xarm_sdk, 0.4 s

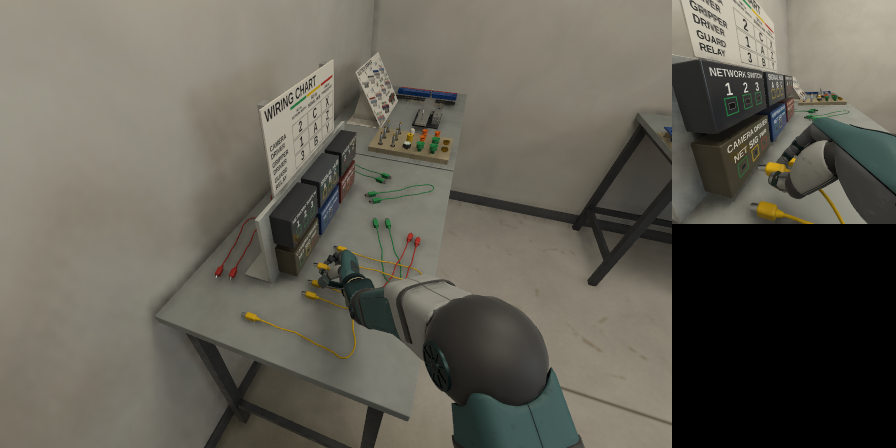R 365 650 70, -15 75 -65, 92 35 19, 2, tips 16 36 124, 15 61 125, 7 44 63. Base. Head 46 41. Camera -1 234 710, 52 54 -66, 72 -70 0
arm.set_servo_cartesian([365.4, 650.3, 69.6, 163.7, -47.6, 123.2])
arm.set_gripper_position(15)
arm.move_thumb(15.6, 35.6, 123.9)
arm.move_index(15.5, 60.9, 125.0)
arm.move_middle(6.7, 43.9, 63.0)
base.move(0.0, 0.0, 0.0)
head.move(45.7, 41.2)

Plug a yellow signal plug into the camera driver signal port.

arm.set_servo_cartesian([364.8, 650.5, 69.7, 163.7, -47.6, 123.3])
arm.set_gripper_position(1)
arm.move_thumb(16.7, 51.4, 118.2)
arm.move_index(18.1, 45.1, 119.2)
arm.move_middle(6.6, 43.9, 62.9)
base.move(65.0, -0.1, -0.1)
